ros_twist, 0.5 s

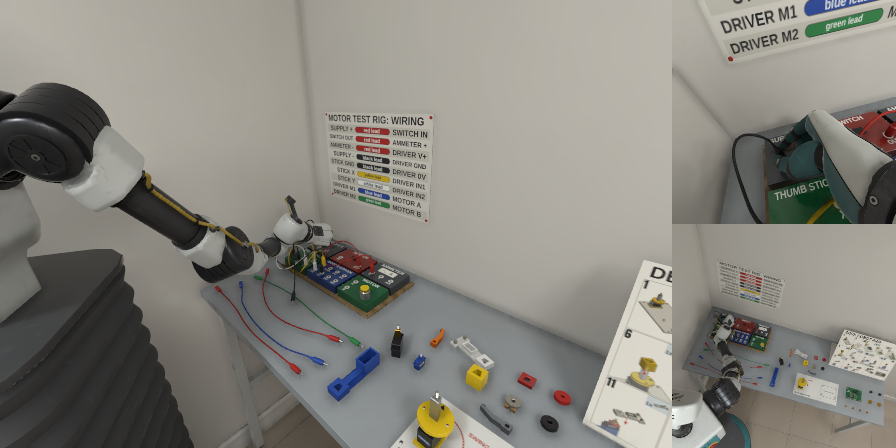R 576 -539 69, 71 6 -70, 9 -100 0, 0, tips 16 37 124, 17 59 126, 7 45 62, -10 42 56, -22 42 51. Base. Camera -463 -476 580, 91 -11 -41, -15 -99 -7

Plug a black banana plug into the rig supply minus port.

twist: {linear: {x: 0.000, y: 0.000, z: -0.010}, angular: {x: 0.00, y: 0.00, z: 0.00}}
gripper: {position: 0.000}
thumb: {thumb_x: 0.000, thumb_y: 0.000, thumb_z: 0.000}
index: {index_x: 0.000, index_y: 0.000, index_z: 0.000}
middle: {middle_x: 0.000, middle_y: 0.000, middle_z: 0.000}
ring: {ring_x: 0.000, ring_y: 0.000, ring_z: 0.000}
little: {little_x: 0.000, little_y: 0.000, little_z: 0.000}
cmd_vel: {linear: {x: 0.000, y: 0.000}, angular: {z: 0.000}}
